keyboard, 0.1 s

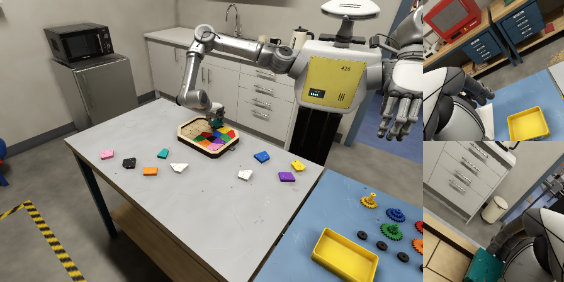R 21 635 1060, 12 99 10, 66 -15 73, 45, tips 13 19 134, 25 80 135, 6 81 136, -11 46 60. L 432 304 510, 0 100 0, 42 0 91, 104, tips 9 10 133, 25 -112 135, 7 -113 135, -11 -113 131. Base. Camera 1543, 0 58 81, 100 0 0

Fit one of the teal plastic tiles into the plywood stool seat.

R> f6 x15
